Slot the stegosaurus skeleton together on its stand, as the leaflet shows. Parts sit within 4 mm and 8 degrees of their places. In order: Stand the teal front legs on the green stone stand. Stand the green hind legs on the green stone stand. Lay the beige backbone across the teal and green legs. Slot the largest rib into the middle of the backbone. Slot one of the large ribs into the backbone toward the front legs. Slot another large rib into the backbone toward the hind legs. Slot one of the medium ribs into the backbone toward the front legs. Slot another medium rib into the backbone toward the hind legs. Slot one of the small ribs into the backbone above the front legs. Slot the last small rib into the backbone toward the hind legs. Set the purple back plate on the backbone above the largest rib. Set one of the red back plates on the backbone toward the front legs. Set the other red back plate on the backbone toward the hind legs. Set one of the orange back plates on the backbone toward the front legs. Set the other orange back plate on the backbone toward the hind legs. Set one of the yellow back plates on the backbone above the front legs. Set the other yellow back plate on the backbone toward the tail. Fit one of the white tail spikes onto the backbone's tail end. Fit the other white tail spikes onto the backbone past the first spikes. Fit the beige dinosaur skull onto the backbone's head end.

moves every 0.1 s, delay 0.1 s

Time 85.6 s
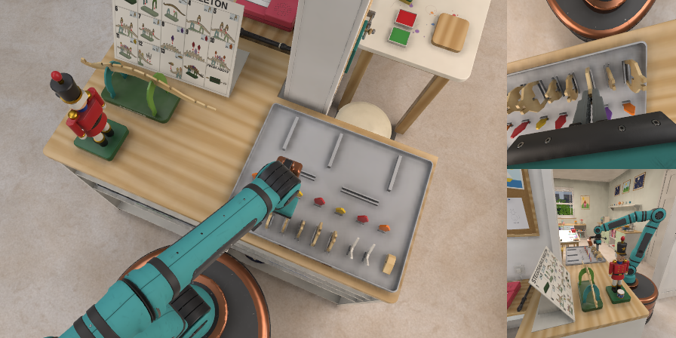C569 R517764317500600500408501539006

R494464507
R486464518
R476467530
R468471540
R464473545
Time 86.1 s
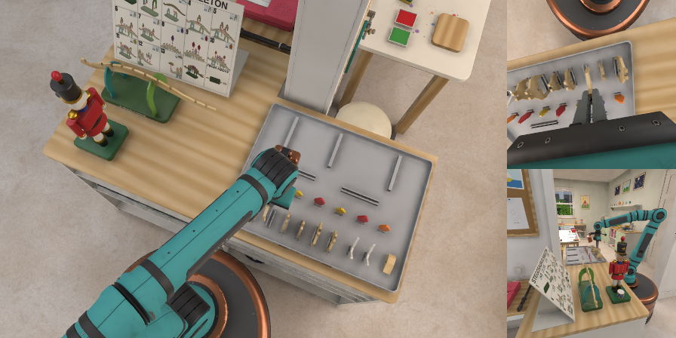C569 R513753322501600500408501539006

R461474547
R460475548501500501500
R460475548
R460475549
R460476550
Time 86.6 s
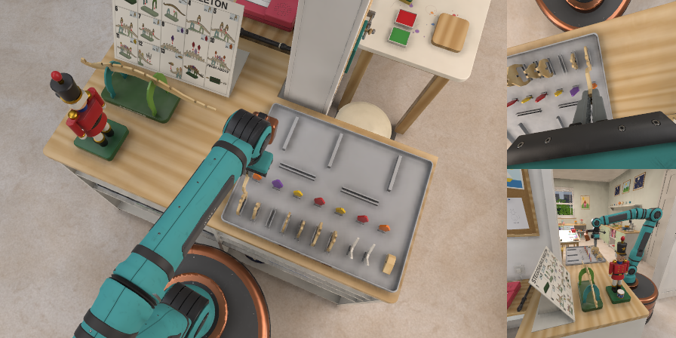C569 R499743340501600499408501539006

R460476551
R459476551
R458476550
R459476549
R460477549
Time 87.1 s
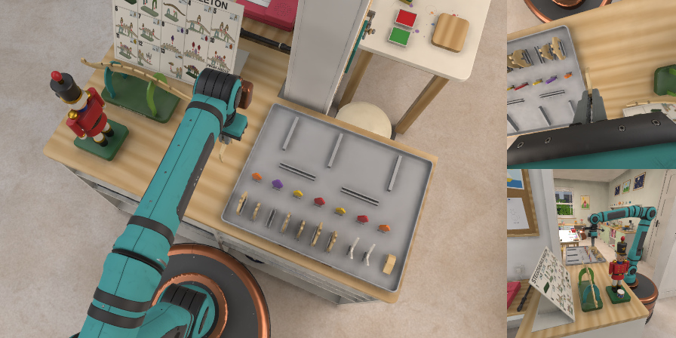C569 R484734359501600500408501539006

R461476549
R461476549
R461476550
R461476550
R459477549
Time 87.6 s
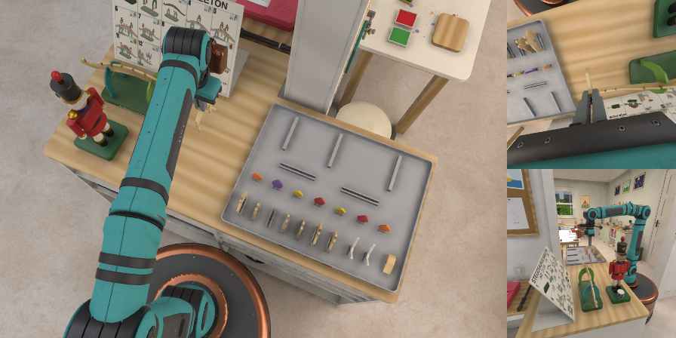C569 R468725378501600500408501539006

R457479546
R453484543
R449488539
R445492537
R442494535
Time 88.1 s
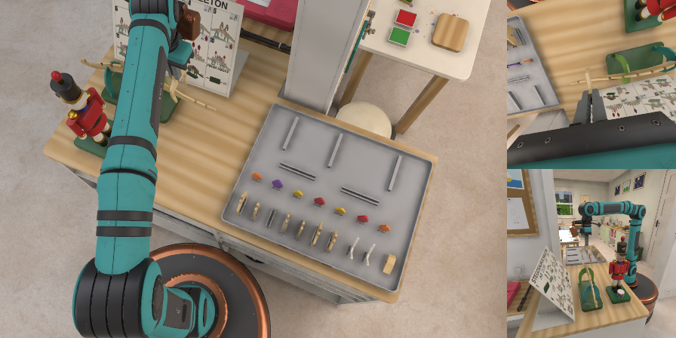C569 R451718396501600500408501539006

R441494534
R441495533
R443498532
R447502530
R459514523
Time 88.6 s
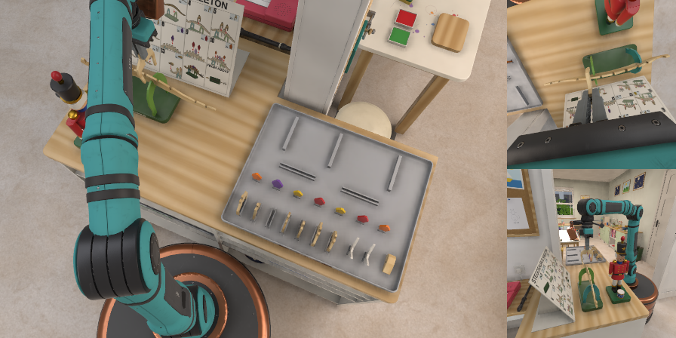C569 R429716410501600500408501539006

R471526516
R484536508
R491539503
R496535500
R499527499
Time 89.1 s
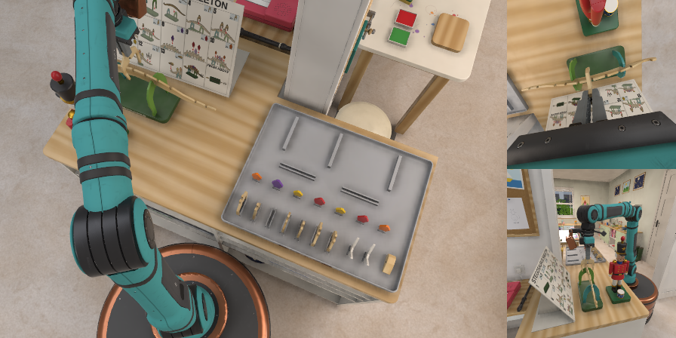C569 R417726416500600500408501539006

R500517499
hold
hold
hold
hold
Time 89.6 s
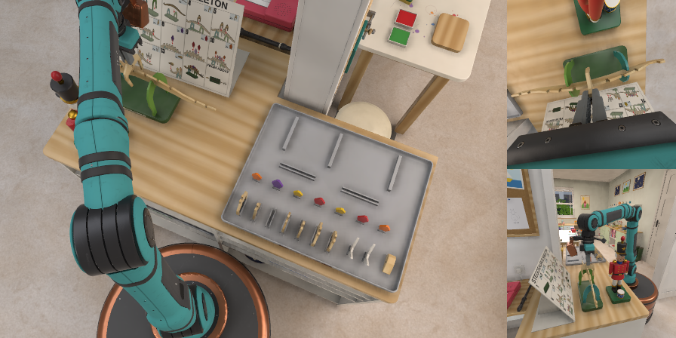C569 R417733416500600500408500539006

hold
hold
R501498498
hold
R502498498
hold
R501498499
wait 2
R500499498
R501500498500499500500
R501501497
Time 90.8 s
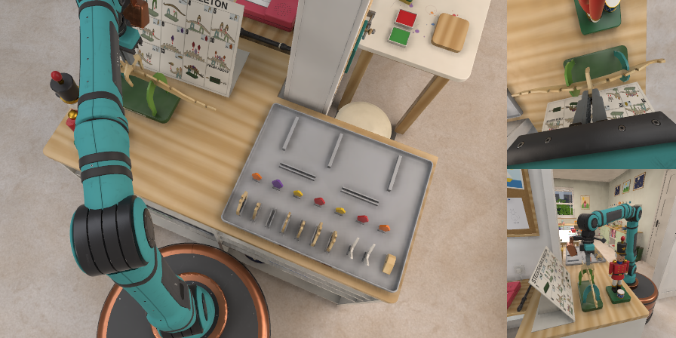C569 R417733416500600500408500539006

R501502497
R500503498
R500504498
R500504499
R501504499
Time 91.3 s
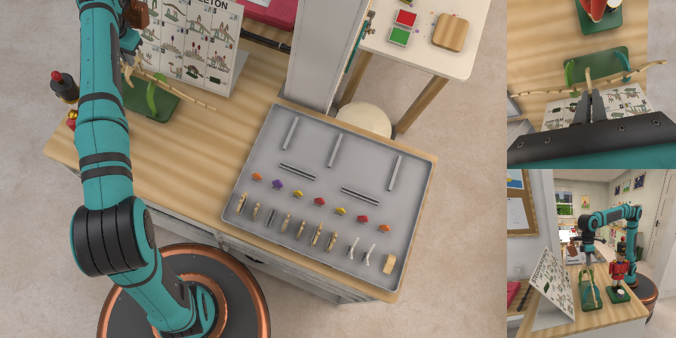C569 R417734416500600500408500538006

R501504499
R501504498
R501504498
R501504498
R501504499
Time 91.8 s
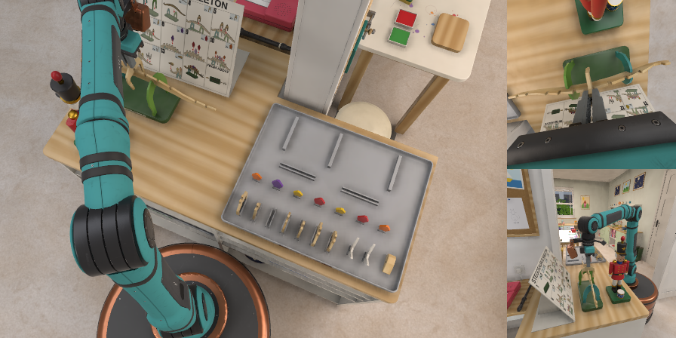C569 R417737416500600500408500538006

R500504499
R500503499
R500503499
R500503499
R500503499
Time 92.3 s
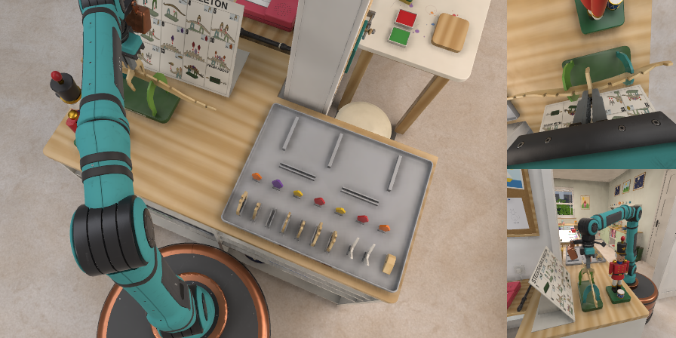C569 R417739416500600500408500538006

R500503499
R501502498
R501502498
R501502498
R500502499
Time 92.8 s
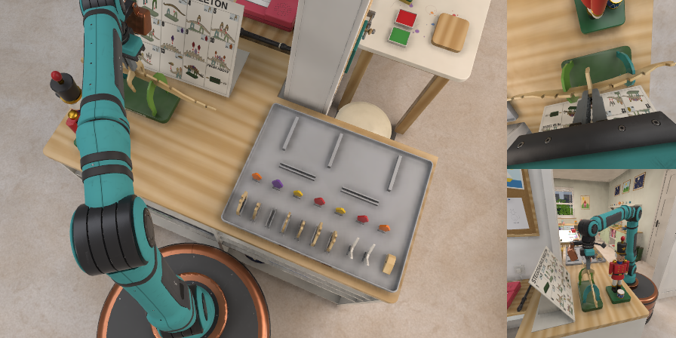C569 R417740416500600500408500538006

R500503499
hold
R501499499
hold
hold
hold
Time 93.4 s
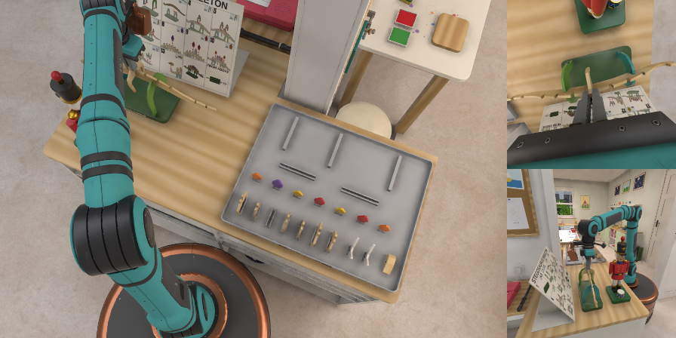C569 R417740416500600500408500538006

hold
hold
R500499499500500500514
R500498499500500500513
hold
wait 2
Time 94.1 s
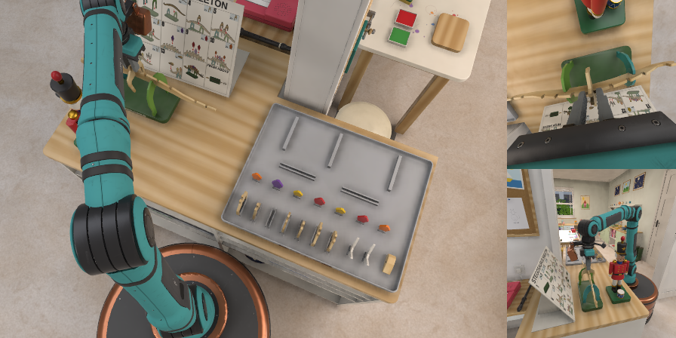C569 R417740416500600500408500538019

hold
R501491498
R502484498
R506475496
R511471492501500500504
R524475484
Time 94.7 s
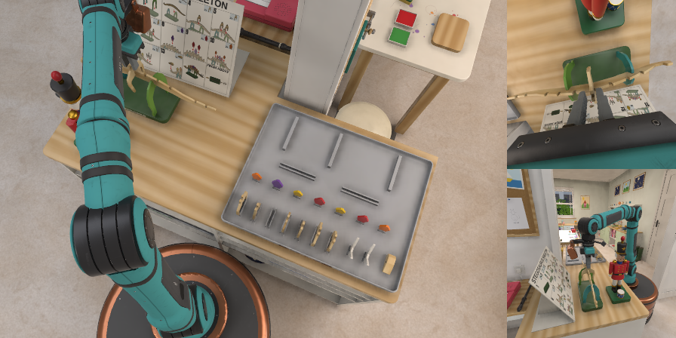C569 R418737416500600500408500538019

R537483474
R547491467
R552494462
R552497459
R550500456
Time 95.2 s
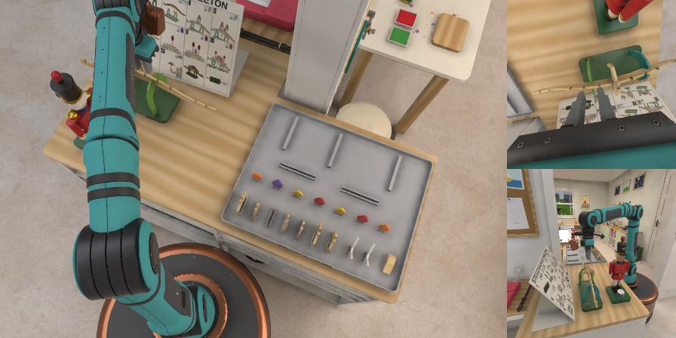C569 R431731407500600500408500538023

R546505453
R542510450
R539513448
R537514448
R537513449
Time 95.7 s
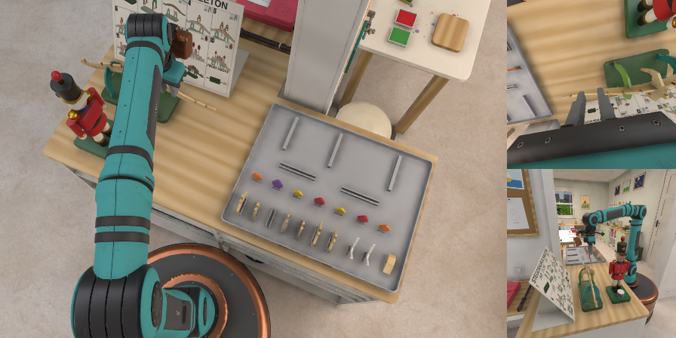C569 R449733389500600501408500538023

R537513449
R538513449
R538514448
R538514448
R538514447
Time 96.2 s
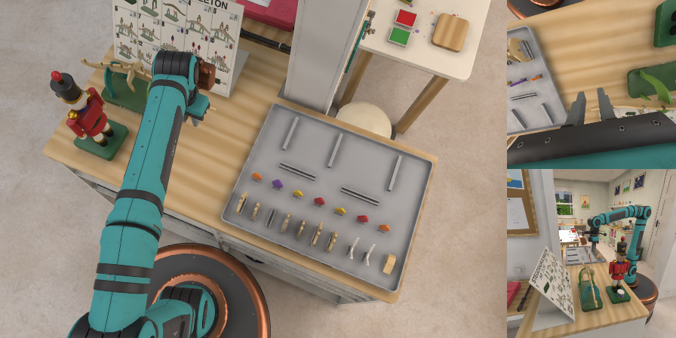C569 R463739370500600501408500538023

R538514447
R538513447
R538513447
R538513447
R538513447
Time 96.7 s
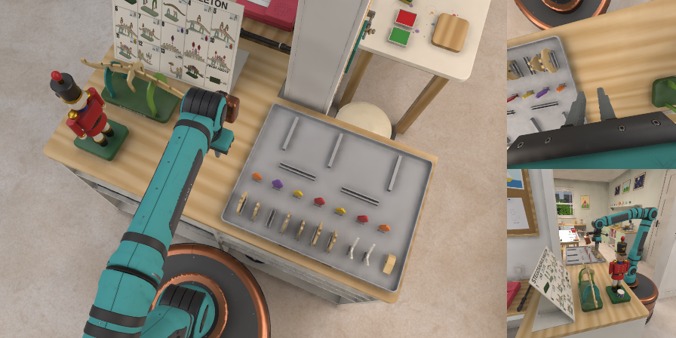C569 R478744350500600501408499538023

R537514448
R535516451
R531520456
R522526467
R514532479
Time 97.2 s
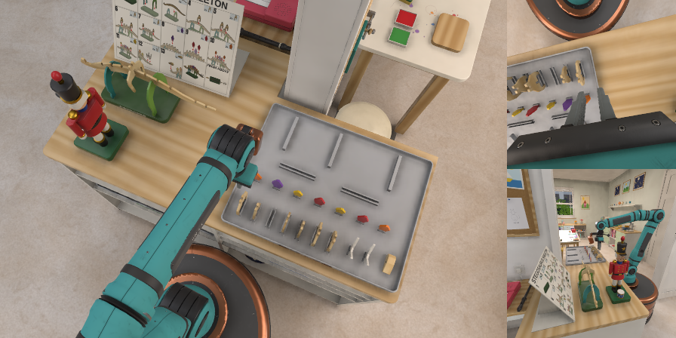C569 R492751332500600501408499538023

R507533489
R503532495
R500527497500501500500
R499522498
R499516499
